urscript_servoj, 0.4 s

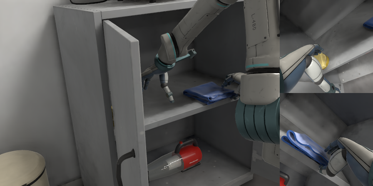R joints 135 7 -16 130 -37 89 -18, 543 -312 26, 66 -7 -75, 74 -10 66, 49, tips 15 16 122, 21 80 123, 4 80 123, -12 80 120, -28 82 106. L joints 165 -18 11 113 11 -15 18, 551 77 116, 0 0 -100, -100 -1 0, 93, tips 15 25 115, 22 -118 109, 4 -120 113, -13 -121 110, -29 -115 88. Torso joints 377. Camera -177 673 492, 76 -54 -36, -60 -80 -7
servoj([2.3597, 0.1178, -0.2751, 2.2776, -0.6376, 1.5618, -0.3206]) # right
rq_move(121) # right
set_thumb([0.015, 0.016, 0.122]) # right
set_index([0.021, 0.080, 0.123]) # right
set_middle([0.004, 0.080, 0.123]) # right
set_ring([-0.012, 0.080, 0.120]) # right
set_little([-0.028, 0.082, 0.106]) # right
servoj([2.8719, -0.3097, 0.1839, 1.9642, 0.1907, -0.2672, 0.3123]) # left
rq_move(0) # left
set_thumb([0.015, 0.025, 0.115]) # left
set_index([0.022, -0.118, 0.109]) # left
set_middle([0.004, -0.120, 0.113]) # left
set_ring([-0.013, -0.121, 0.110]) # left
set_little([-0.029, -0.115, 0.088]) # left
set_torso([0.377])

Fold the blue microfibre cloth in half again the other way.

servoj([2.4141, 0.1113, -0.2831, 2.2967, -0.6280, 1.5172, -0.3012]) # right
rq_move(122) # right
set_middle([0.004, 0.080, 0.124]) # right
set_ring([-0.012, 0.080, 0.119]) # right
set_thumb([0.015, 0.026, 0.114]) # left
set_index([0.022, -0.119, 0.109]) # left
set_ring([-0.013, -0.122, 0.109]) # left
set_little([-0.028, -0.115, 0.088]) # left
